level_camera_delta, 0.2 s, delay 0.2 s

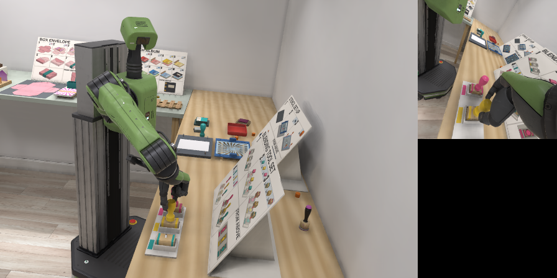R -56 576 877, -2 100 1, 46 0 89, 20, tips 16 23 124, 16 70 125, 7 45 70, -11 42 62. Base. Camera 675, 4 39 92, 100 -10 0

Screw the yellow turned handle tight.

R500500500500500500485t483512500i515489499m500500500r500500500 B500500500
